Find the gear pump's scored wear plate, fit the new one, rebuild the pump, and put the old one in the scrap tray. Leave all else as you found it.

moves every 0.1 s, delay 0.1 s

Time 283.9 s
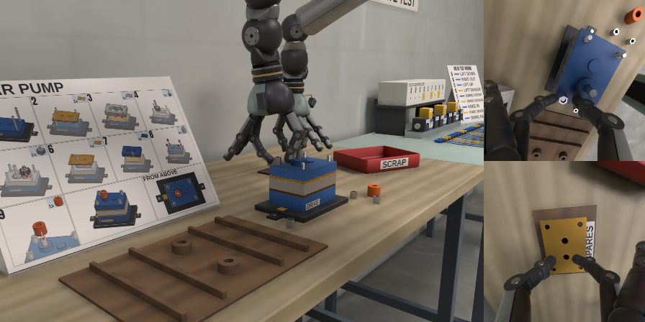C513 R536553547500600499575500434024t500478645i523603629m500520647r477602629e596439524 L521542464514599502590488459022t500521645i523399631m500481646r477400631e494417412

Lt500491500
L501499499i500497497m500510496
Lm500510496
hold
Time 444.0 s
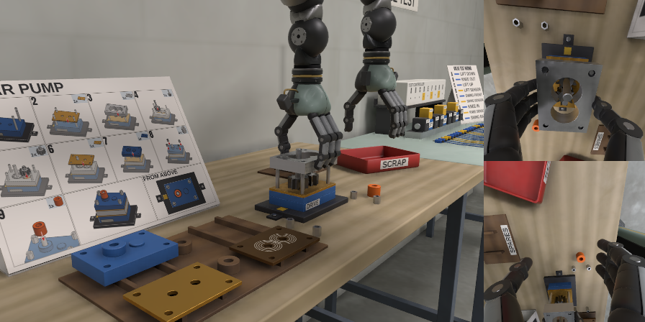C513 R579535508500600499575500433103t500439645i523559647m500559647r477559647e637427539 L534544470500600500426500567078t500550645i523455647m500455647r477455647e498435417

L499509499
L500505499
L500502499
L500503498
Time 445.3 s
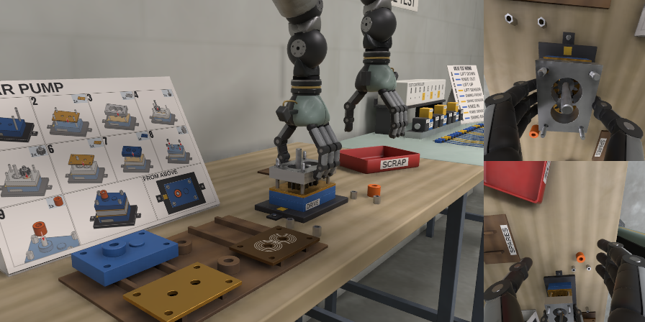C513 R579535508500600499575500433103t500439645i523559647m500559647r477559647e636427539 L534548470500600500426500567078t500550645i523455647m500455647r477455647e498438417

hold
L499503498501501500500
hold
L499503497
L499503497500499501500
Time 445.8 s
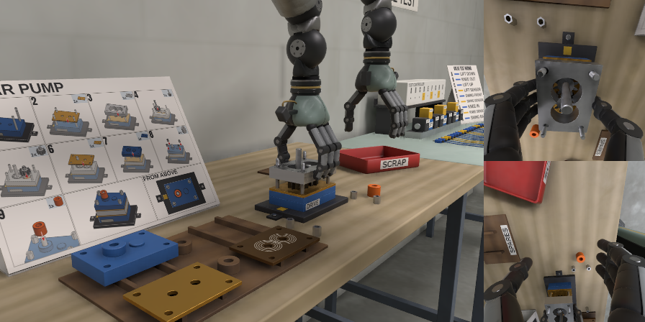C513 R580535508500600499575500433103t500439645i523559647m500559647r477559647e636427539 L534548470501600500426500567078t500550645i523455647m500455647r477455647e498438417

L500503497
L501503497500499500500
L502503497
L502503497500501500500
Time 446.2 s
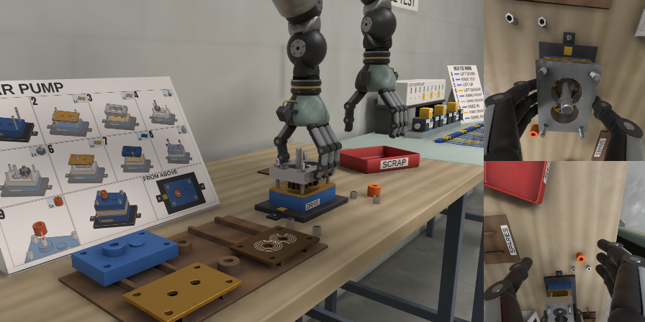C513 R580535508500600499575500433103t500439645i523559647m500559647r477559647e636427539 L534548470500600500425500566078t500550645i523455647m500455647r477455647e498438417

L503503498
L502500499501502500500
L502497500501501500500
hold
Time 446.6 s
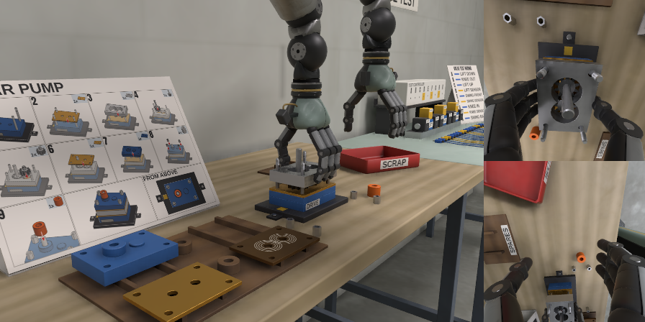C513 R579535508500600499575500433103t500439645i523559647m500559647r477559647e637427539 L534550470500600500426500568078t500550645i523455647m500455647r477455647e498439417

L501497500500499500500
L500497500
L500498499
hold
hold
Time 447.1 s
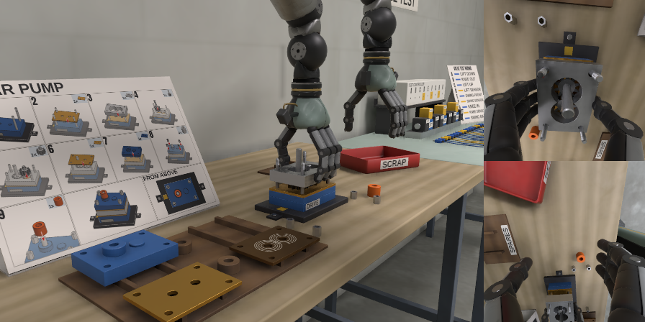C513 R579535508500600499575500433103t500439645i523559647m500559647r477559647e637427539 L534550470500600500426500567078t500550645i523455647m500455647r477455647e498439417

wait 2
L500503498e502499503
L500508498
L500508498
L500505499
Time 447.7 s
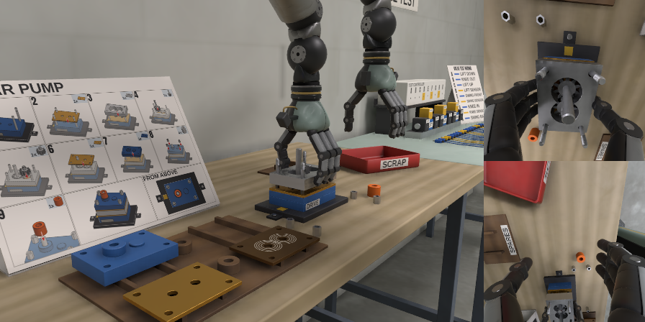C513 R579535508500600499575500433103t500439645i523559647m500559647r477559647e637427539 L534552470500600500426501567078t500550645i523455647m500455647r477455647e499440418

L499502499
hold
hold
hold
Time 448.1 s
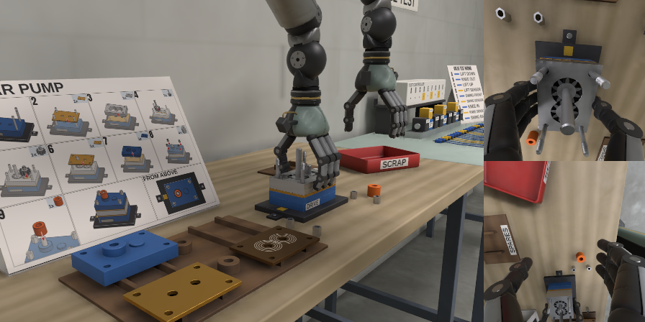C513 R579535508500600499575500433103t500439645i523559647m500559647r477559647e637427539 L534553470500600500426500567078t500550645i523455647m500455647r477455647e499441418

hold
L499501498t500481499i500510500m500510500r500510500
Lt500501500i500501500m500500501r500500501
Li500499500m500499500r500499500
hold
Lt500501500
Li500499500m500499500r500499500
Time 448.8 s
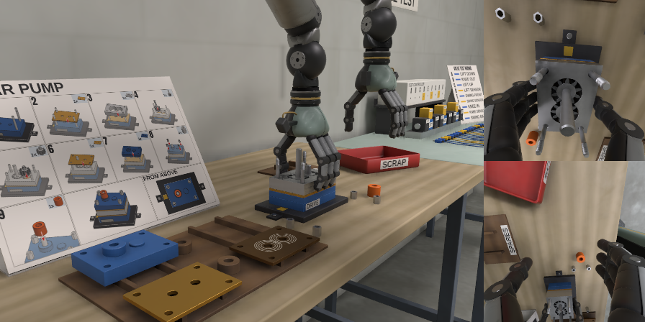C513 R580535508500600499575500433103t500439645i523559647m500559647r477559647e636427539 L534554470500600500426500567082t500552645i523453647m500453647r477453647e499441418

Lt500504500i500495500m500495500r500495500
Lt500507500i500490500m500490500r500490500
L501499499t500509500i500489500m500489500r500489500
Lt500506500
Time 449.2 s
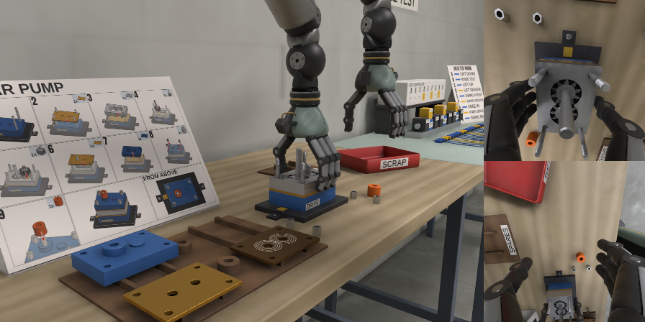C513 R579535508500600499575500433103t500439645i523559647m500559647r477559647e636427539 L533554470500600500426500567097t500558645i523444647m500444647r477444647e499441418

hold
Li500499500
hold
hold
L500495498
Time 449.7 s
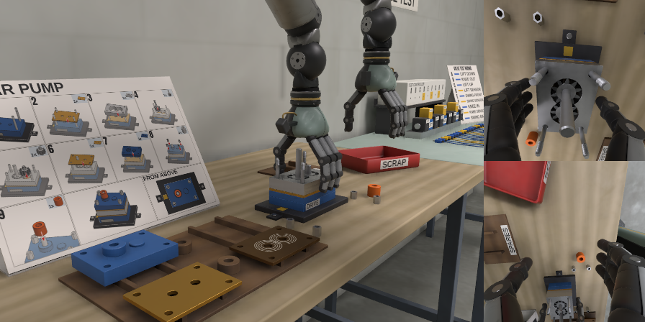C513 R579535508500600499575500433103t500439645i523559647m500559647r477559647e637427539 L534554470500600500426500567103t500561645i523441647m500440647r477440647e499441418

L500488498
L501479499
L501470499
L501467498
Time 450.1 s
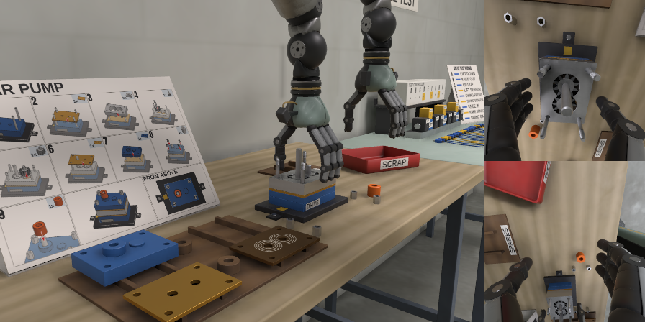C513 R579535508500600499575500433103t500439645i523559647m500559647r477559647e637427539 L534547470500600500426500567103t500561645i523441647m500440647r477440647e498438417

L501467499
L499471496
L496476490
L492484484500500500500
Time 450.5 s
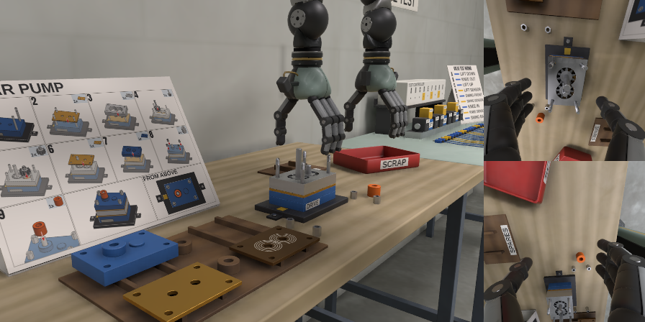C513 R580535508500600499575500433103t500439645i523559647m500559647r477559647e637427539 L533533468500600500426500567103t500561645i523441647m500440647r477440647e495428414

L488492478
L485498470
L481500462e482495469
L479500456e481494463
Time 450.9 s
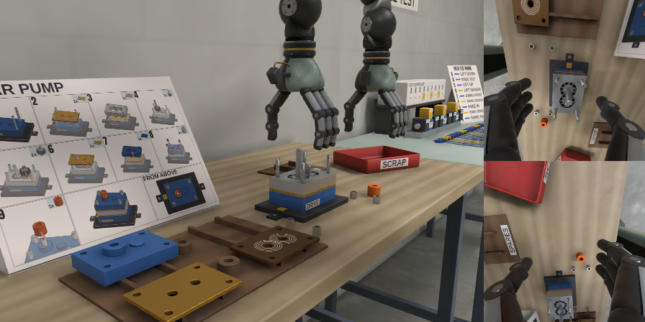C513 R579535508500600499575500433103t500439645i523559647m500559647r477559647e637427539 L526531456500600500426500567103t500561645i523441647m500440647r477440647e488425402

L477499452
L477499451
L474498450
L474497451
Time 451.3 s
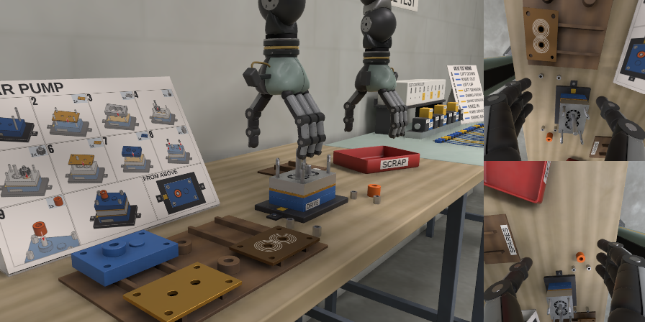C513 R579535508500600499575500433103t500439645i523559647m500559647r477559647e637427539 L516531435500600500426500567103t500561645i523441647m500440647r477440647e480424380

L474498452e495495447
L476500452e499495448
L477502451
L476502451
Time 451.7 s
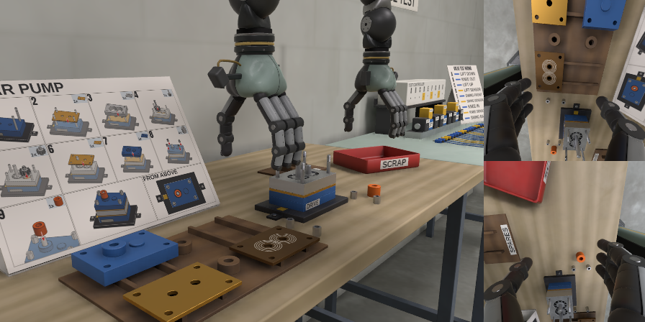C513 R579534508500600499575500433103t500439645i523559647m500559647r477559647e637427539 L506530417500600500426500567103t500561645i523441647m500440647r477440647e479422361

L474502451
L474501453e516508443
L477500455
L480503458499500501500
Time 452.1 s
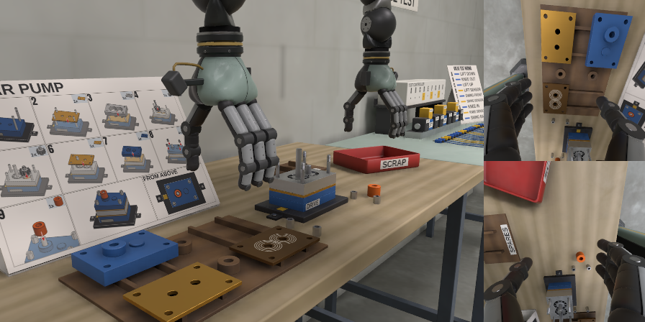C513 R579534508500600499575500433103t500439645i523559647m500559647r477559647e637427539 L493532393501600500426500567103t500561645i523441647m500440647r477440647e487425327

L480510460
L483520465
L486529473
L490532483
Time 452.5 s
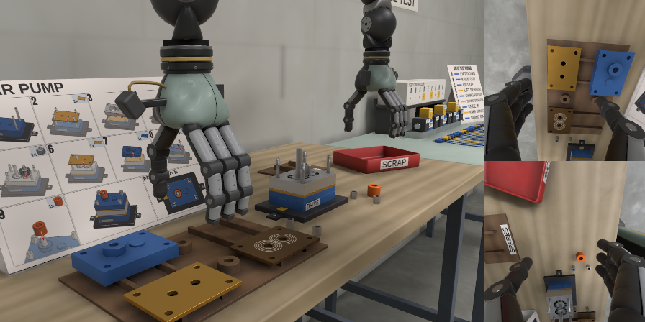C513 R579534508500600499575500433103t500439645i523559647m500559647r477559647e637427539 L485540378500600500426500567103t500561645i523441647m500440647r477440647e493428316

L495528491
L499523496
L501517498
L501511500e498507505
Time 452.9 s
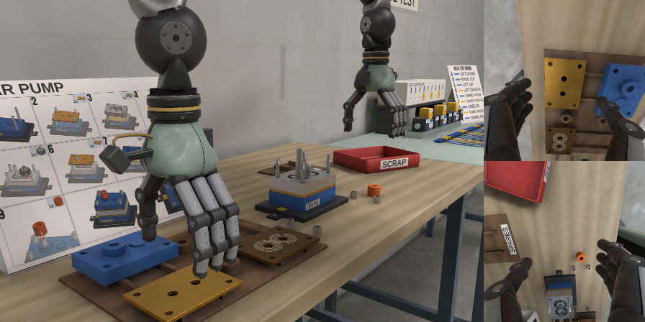C513 R579534508500600499575500433103t500439645i523559647m500559647r477559647e636427539 L483551375500600499426500567103t500561645i523441647m500440647r477440647e492431318

L501507500e500508502
L502504499500500500500
L501502500
hold
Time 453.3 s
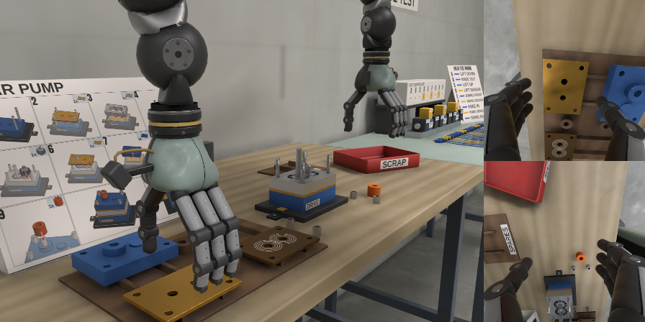C513 R579534508500600499575500433103t500439645i523559647m500559647r477559647e636427539 L483554375500600499426500567103t500561645i523441647m500440647r477440647e492433319

hold
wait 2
L502499500
L502499501
L502499501
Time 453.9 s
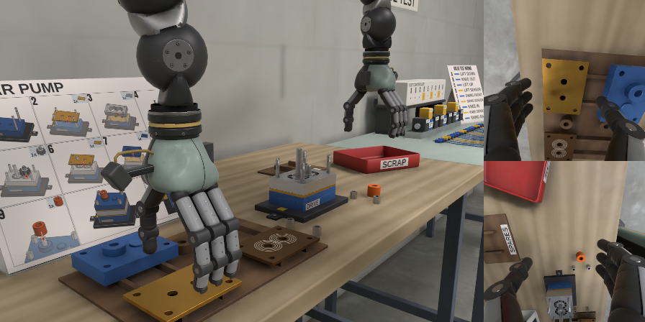C513 R579534508500600499575500433103t500439645i523559647m500559647r477559647e636427539 L483554376500600499426500567103t500561645i523441647m500440647r477440647e492433319

hold
hold
L502505500
L503510500
L503513500
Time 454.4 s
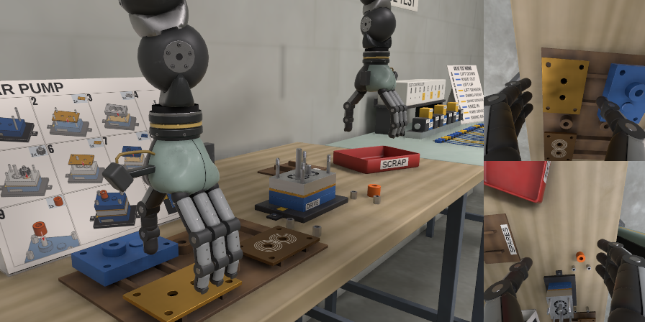C513 R579534508500600499575500433103t500439645i523559647m500559647r477559647e636427539 L484555376500600499426500567103t500561645i523441647m500440647r477440647e491434320

L502515499
L501512499
L501508500
L502505501
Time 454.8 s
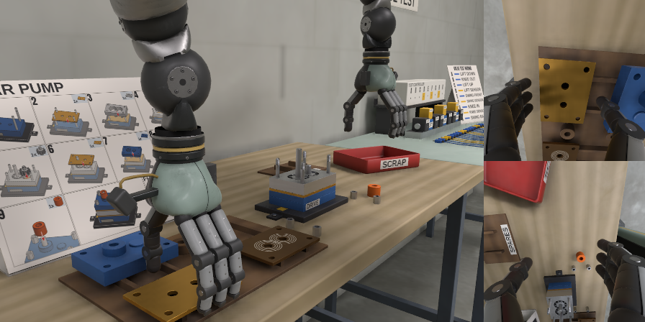C513 R579534508500600499575500433103t500439645i523559647m500559647r477559647e636427539 L484561376500600499426500567103t500561645i523441647m500440647r477440647e490436323

L502504500
hold
L502501499
hold
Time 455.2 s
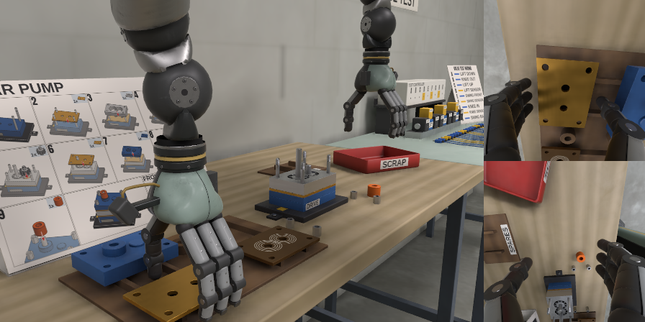C513 R579534508500600499575500433103t500439645i523559647m500559647r477559647e636427539 L484563376500600499426500567103t500561645i523441647m500440647r477440647e490437323

L501500500
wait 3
Lt500496500i500503500m500502500r500502500
Lt500494500i500505500m500504500r500504500
Lt500495500
Li500505500m500504500r500504500
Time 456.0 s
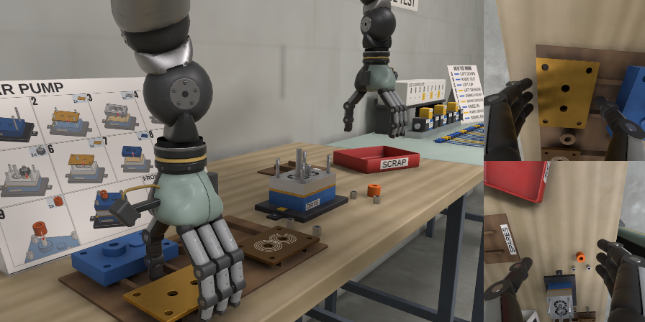C513 R579534508500600499575500433103t500439645i523559647m500559647r477559647e636427539 L484563376500600499426500567095t500556645i523446647m500444647r477444647e490437323

Li500505500m500504500r500504500
Lt500498500i500505500m500504500r500504500
Lt500497500i500505500m500504500r500504500
Lt500497500i500505500m500504500r500504500
Lt500497500i500505500m500504500r500504500
Lt500496500i500501500m500504500r500504500
Lt500496500m500504500r500504500
Lt500496500m500504500r500504500
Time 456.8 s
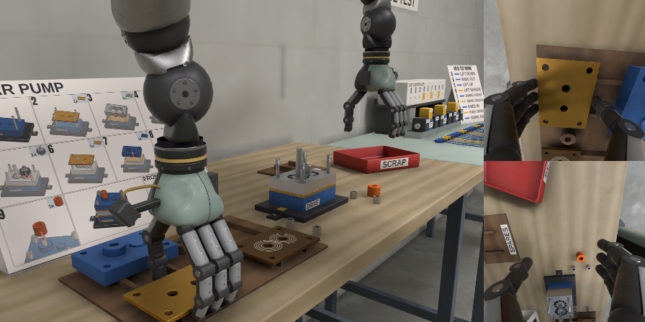C513 R579534508500600499575500433103t500439645i523559647m500559647r477559647e636427539 L485563376500600499426500567082t500552645i523452647m500452646r477452646e490437323

Lt500500501i500501500m500500499r500500499
Lt500488500i500507500m500506500r500506500
Lt500476498i500513500m500512500r500512500
Lt500468495i500518499m500517499r500517499
Lm500517499r500517499
Lt500467494i500520498m500519498r500519498
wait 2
L501491500
L502482500
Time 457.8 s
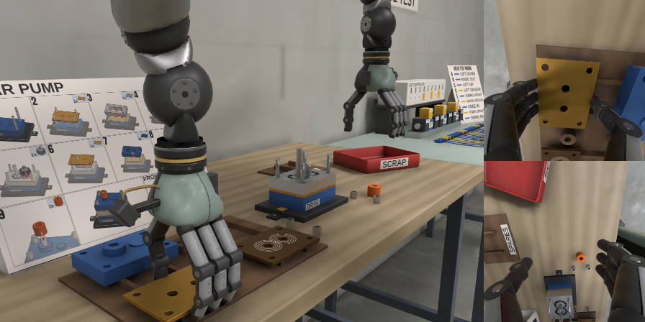C513 R579534508500600499575500433103t500439645i523559647m500559647r477559647e636427539 L484562376500600499426500567078t500549645i523453647m500453646r477453646e490437323

L502472501
L502463502500501500500
L503458505
L506458508
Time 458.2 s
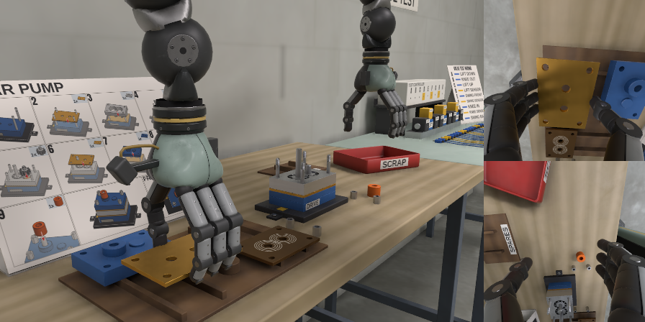C513 R579534508500600499575500433103t500439645i523559647m500559647r477559647e636427539 L485550377500600500426500568078t500549645i523453647m500453646r477453646e492433318

L510460516
L515464523
L520472532e484492525
L522481538
